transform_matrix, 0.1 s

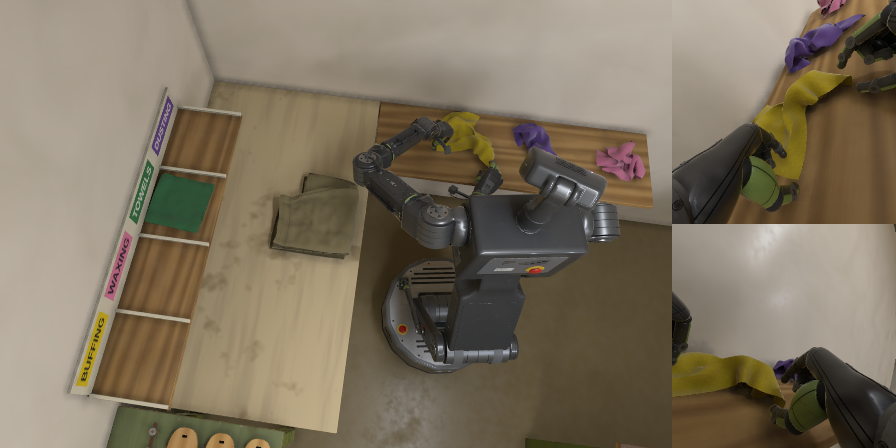R 417 -82 840, 77 -21 -61, 40 -58 71, 21, tips 15 22 124, 15 72 125, 6 44 74, -10 40 66, -21 39 60. L 523 76 832, 0 -1 -100, -58 81 0, 23, tips 15 -20 124, 15 -74 125, 6 -43 75, -10 -40 66, -22 -39 60. Base. Camera -415 506 2457, 36 -2 -93, -3 -100 1
right matrix: 0.502 0.403 0.765 0.417 0.788 -0.579 -0.212 -0.082 0.357 0.709 -0.608 0.840; gripper: 0.021; thumb: 0.015 0.022 0.124; index: 0.015 0.072 0.125; middle: 0.006 0.044 0.074; ring: -0.010 0.040 0.066; little: -0.021 0.039 0.060
left matrix: -0.813 -0.583 -0.002 0.523 -0.583 0.813 -0.007 0.076 0.006 -0.004 -1.000 0.832; gripper: 0.023; thumb: 0.015 -0.020 0.124; index: 0.015 -0.074 0.125; middle: 0.006 -0.043 0.075; ring: -0.010 -0.040 0.066; little: -0.022 -0.039 0.060
base: 0.000 0.000 0.000

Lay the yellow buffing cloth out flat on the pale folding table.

right matrix: 0.501 0.406 0.764 0.420 0.790 -0.576 -0.212 -0.085 0.354 0.710 -0.609 0.836; little: -0.021 0.039 0.059
left matrix: -0.812 -0.583 -0.001 0.523 -0.583 0.812 -0.007 0.076 0.005 -0.005 -1.000 0.830; little: -0.021 -0.039 0.060
